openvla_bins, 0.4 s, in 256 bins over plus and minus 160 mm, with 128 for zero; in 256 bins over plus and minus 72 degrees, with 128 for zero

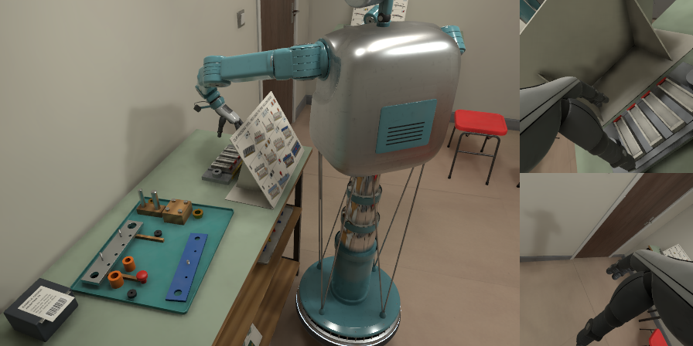R 414 -506 1719, 3 82 56, -27 -54 80, 96, tips 15 -12 123, 21 106 124, 4 106 125. L -117 -150 1619, 2 82 56, -93 -18 31, 95, tips 15 9 124, 23 -100 126, 6 -102 126. Base. Camera 898, -3 -82 -57

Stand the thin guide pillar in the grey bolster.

128 128 128 128 128 128 255 128 128 128 128 128 128 128 128 128 128 128 128 128 128 128 253 128 128 128 128 128 128 128 128 128 83 163 144
